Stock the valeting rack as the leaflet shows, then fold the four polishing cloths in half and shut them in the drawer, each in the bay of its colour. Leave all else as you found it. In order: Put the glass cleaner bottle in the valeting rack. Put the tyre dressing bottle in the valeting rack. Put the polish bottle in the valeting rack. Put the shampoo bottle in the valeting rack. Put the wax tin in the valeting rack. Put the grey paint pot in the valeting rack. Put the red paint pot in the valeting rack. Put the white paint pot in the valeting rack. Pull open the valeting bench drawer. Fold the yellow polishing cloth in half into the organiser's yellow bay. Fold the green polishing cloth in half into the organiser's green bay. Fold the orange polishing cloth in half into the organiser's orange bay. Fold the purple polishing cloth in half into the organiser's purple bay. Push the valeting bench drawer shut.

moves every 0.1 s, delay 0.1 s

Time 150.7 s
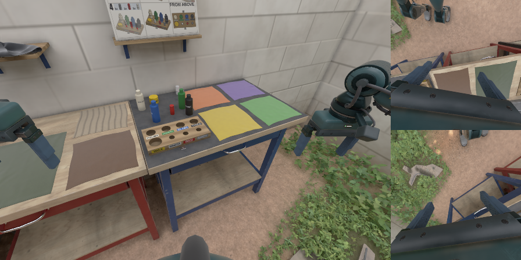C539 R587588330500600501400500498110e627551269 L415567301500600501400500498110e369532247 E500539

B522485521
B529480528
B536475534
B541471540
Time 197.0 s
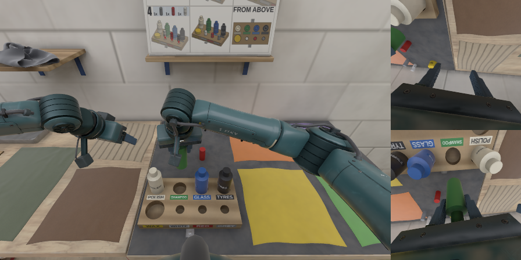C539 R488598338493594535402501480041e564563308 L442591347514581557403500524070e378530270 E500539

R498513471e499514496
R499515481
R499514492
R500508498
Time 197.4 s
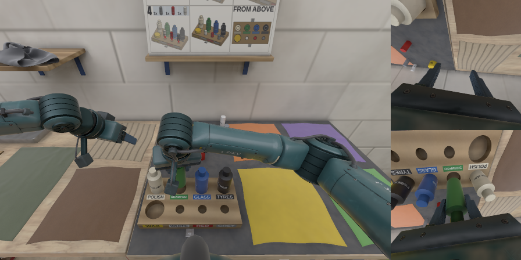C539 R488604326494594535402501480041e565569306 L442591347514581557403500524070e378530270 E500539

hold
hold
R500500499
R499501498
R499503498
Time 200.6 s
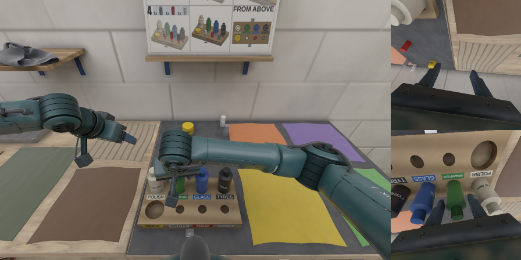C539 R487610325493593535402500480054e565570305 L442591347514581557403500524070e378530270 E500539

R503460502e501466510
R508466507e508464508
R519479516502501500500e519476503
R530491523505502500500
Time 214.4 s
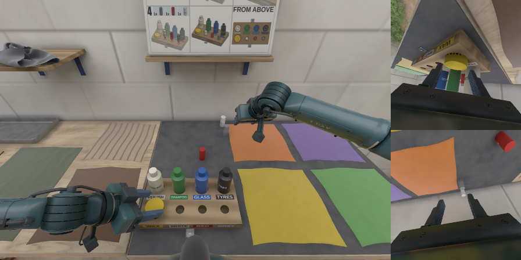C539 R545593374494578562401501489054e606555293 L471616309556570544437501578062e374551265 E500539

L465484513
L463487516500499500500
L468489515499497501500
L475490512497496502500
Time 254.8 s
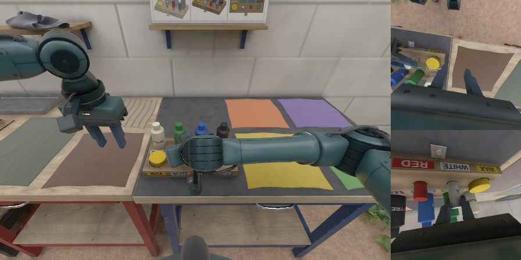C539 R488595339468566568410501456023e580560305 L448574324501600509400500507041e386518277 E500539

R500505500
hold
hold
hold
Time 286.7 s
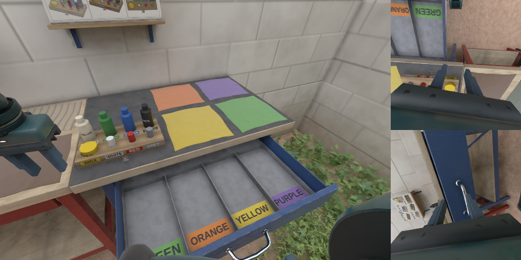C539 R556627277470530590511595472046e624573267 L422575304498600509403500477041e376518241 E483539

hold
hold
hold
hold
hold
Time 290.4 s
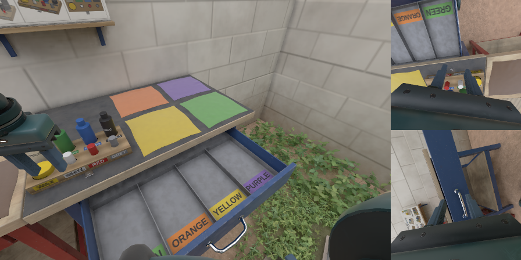C539 R556627277470530590511595472046e624573267 L422575304498600509403500477041e376518241 E483539

B500501493
B500501495
B500500497
hold
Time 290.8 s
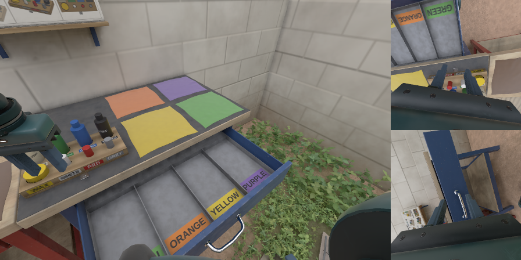C539 R556627277470530590511595472046e624573267 L422575304498600509403500477041e376518241 E483539

hold
B500500499
hold
B500501498
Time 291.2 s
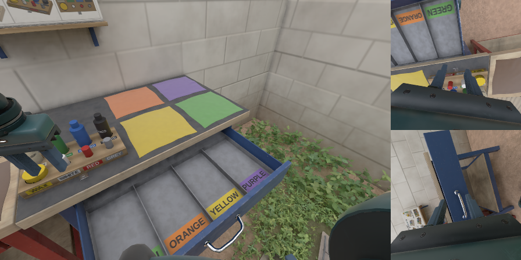C539 R556627277470530590511595472046e624573266 L422575304498600509403500477041e376518241 E483539

B500501497
B500500496
B500500496
B500500496
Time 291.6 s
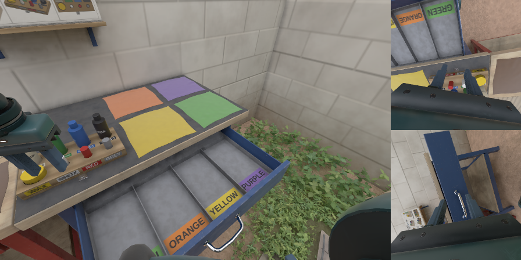C539 R556627277470530590511595472046e624573267 L422575304498600509403500477041e376518241 E483539

B500500495
B500500495
B500500494
B499501494
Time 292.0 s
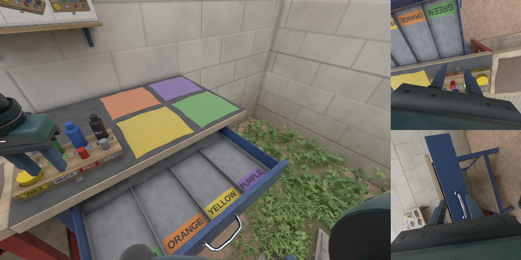C539 R556627277470530590511595472046e624573266 L422575304498600509403500477041e376518241 E483539

B499501493
B500501493
B500500492
B500500492
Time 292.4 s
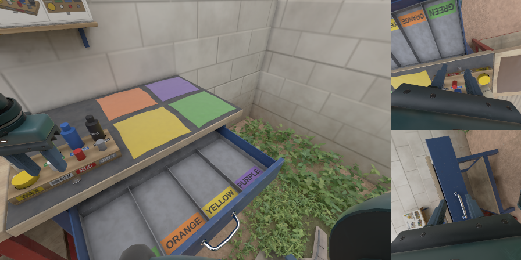C539 R556627277470530590511595472046e624573267 L422575304498600509403500477041e376518241 E483539

B500500492
B500501492
B500501491
B500500491
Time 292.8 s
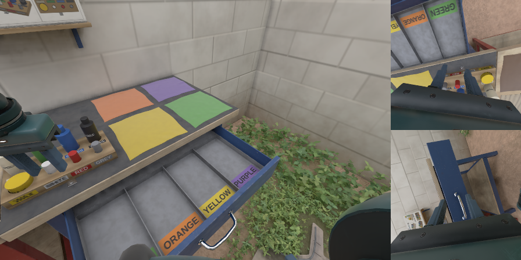C539 R556627277470530590511595472046e624573267 L422575304498600509403500477041e376518241 E483539

B500500491
B500500491
B500501491
B500501491
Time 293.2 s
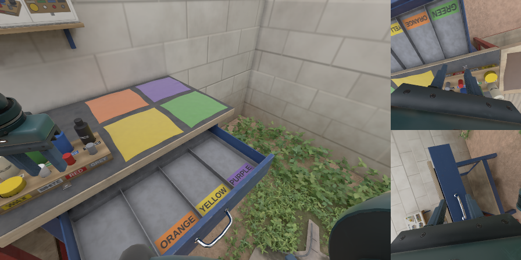C539 R556627277470530590511595472046e624573267 L422575304498600509403500477041e376518241 E483539

B500501491
B500500491
B500500491
B500500491
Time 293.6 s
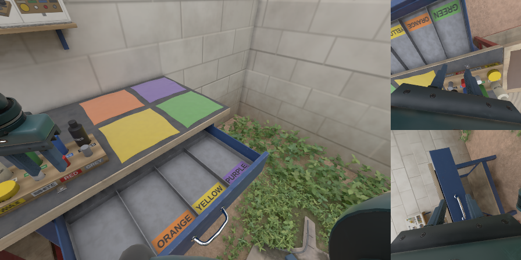C539 R556627277470530590511595472046e624573267 L422575304498600509403500477041e376518241 E483539

B500501492
B500501492
B500501492
B500500492
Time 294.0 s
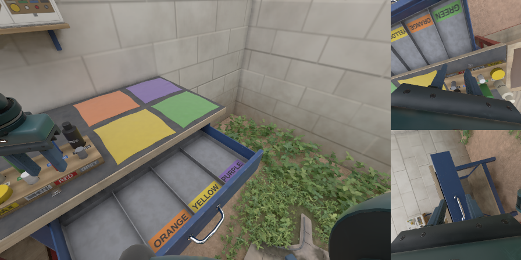C539 R556627277470530590511595472046e624573267 L422575304498600509403500477041e376518241 E483539

B500500493
B500500493
B500500493
B500501494
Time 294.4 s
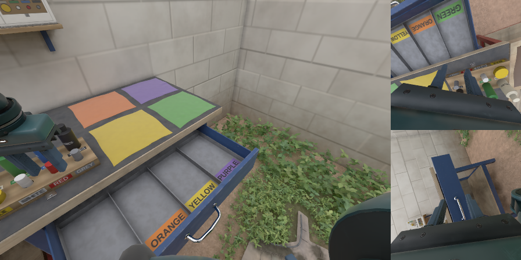C539 R556627277470530590511595472046e624573267 L422575304498600509403500477041e376518241 E483539

B500501495
B500500495
B500500496
B500500496
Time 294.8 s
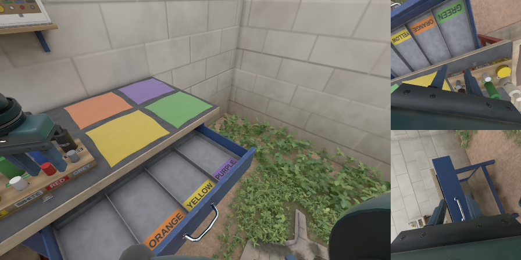C539 R556627277470530590511595472046e624573267 L422575304498600509403500477041e376518241 E483539

B500500497
B500500497
B500500498
B500500498
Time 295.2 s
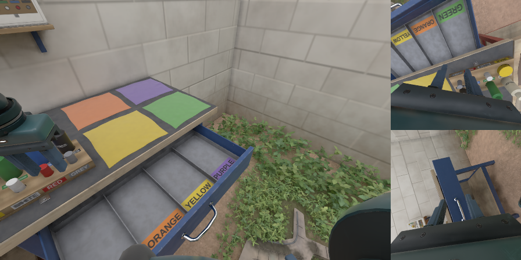C539 R556627277470530590511595472046e624573267 L422575304498600509403500477041e376518241 E483539

hold
hold
B500501499
B500501497
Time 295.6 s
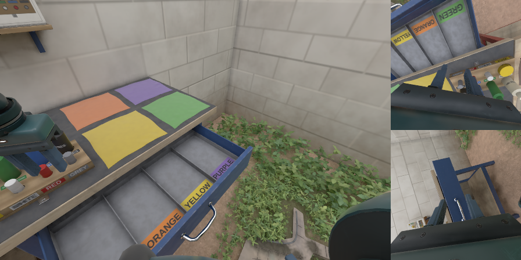C539 R556627277470530590511595472046e624573267 L422575304498600509403500477041e376518241 E483539

B500500494
B500500491
B500501489
B500501488
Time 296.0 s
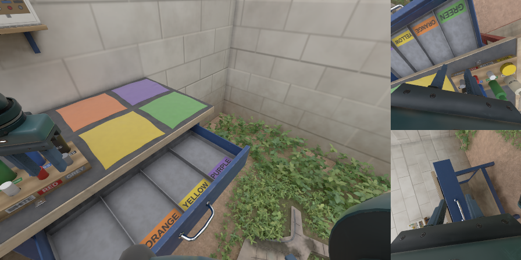C539 R556627277470530590511595472046e623573267 L422575304498600509403500477041e376518240 E483539

B500501486
B499501485
B499501484
B500501483
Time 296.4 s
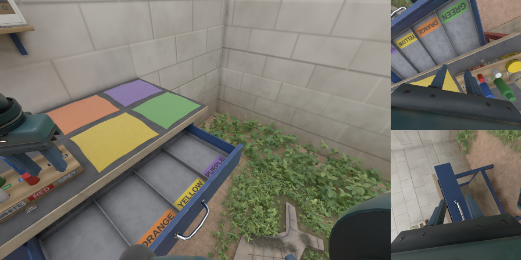C539 R556627277470530590511595472046e624573267 L422575304498600509403500477041e376518241 E483539

B500501483
B500501483
B500501484
B500501484
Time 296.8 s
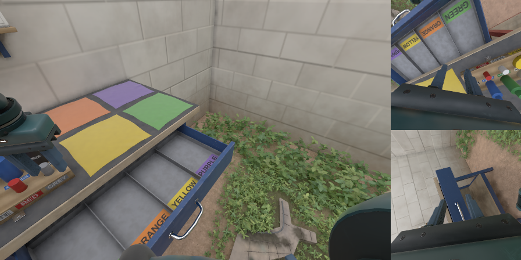C539 R556627277470530590511595472046e624573267 L422575304498600509403500477041e376518241 E483539

B500500485
B500500487
B500501489
B500501491
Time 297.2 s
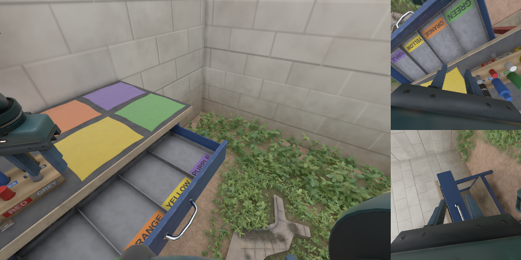C539 R556627277470530590511595472046e623573267 L422575304498600509403500477041e376518241 E483539

B500501493
B500500496
B500500498
hold
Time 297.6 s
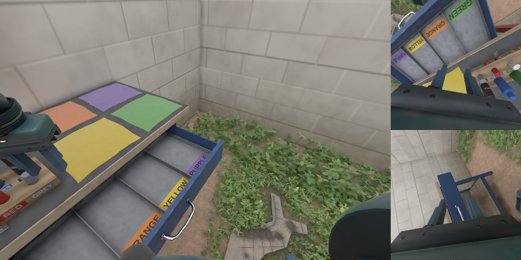C539 R556627277470530590511595472046e624573267 L422575304498600509403500477041e376518241 E483539

B500500499
hold
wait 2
E505500
E524500
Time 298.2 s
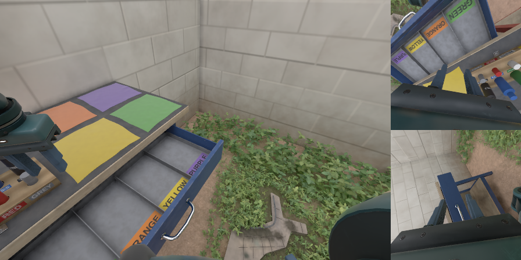C539 R556627276470530590511595471046e624573266 L422575304498600509403500477041e376518241 E483539

E555500
E587500
E606500
E606499
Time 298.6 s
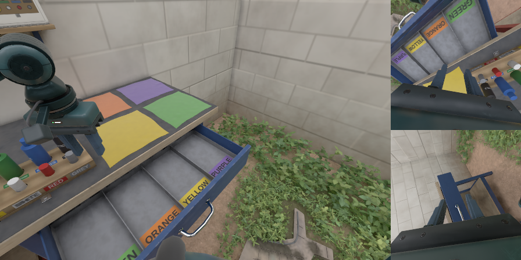C539 R569627258498530595502595470046e630573228 L449575324501600509400500507041e386518278 E500539

E585499
hold
hold
hold
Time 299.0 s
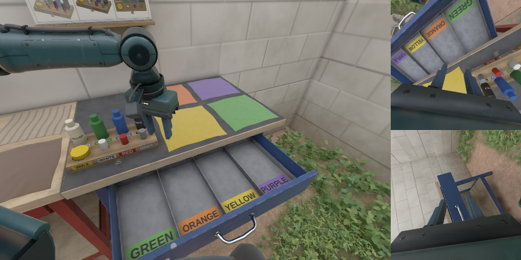C539 R574627238525530592493595470046e625573192 L477575335503600509406500535041e405518308 E516539

hold
hold
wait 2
R505499510499501502504
R511499521498503505500
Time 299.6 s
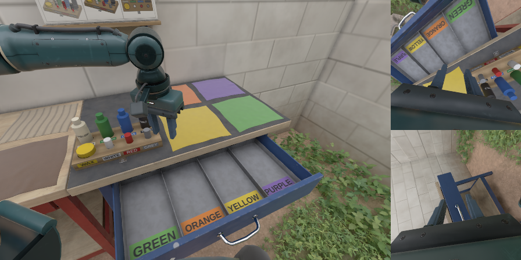C539 R575627237526530592493595470046e624573190 L479575335504600509407500536041e406518309 E517539

R516499531497504507500
R518499536496505508500
R519498539496505509500
R519497540496505509500
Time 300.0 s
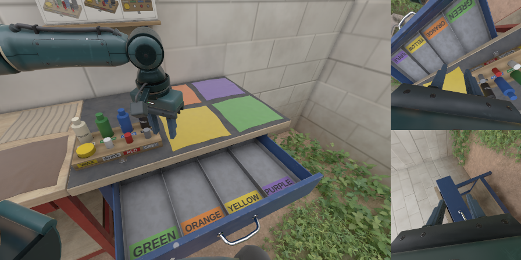C539 R582627251528538588480592467050e629565194 L479575335504600509407500536041e406518309 E517539

R519497540496505509500
R518497539496506508500
R518496539496506508500
R518496539496505509500
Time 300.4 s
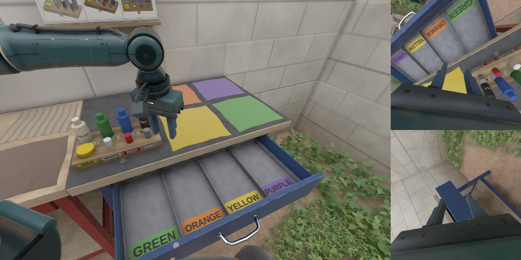C539 R589626266530546584468588464050e631560197 L479575335504600509407500536041e406518309 E517539

R517497537496505509500
R516497535496506509500
R512494530495506510500
R508492524494507510500
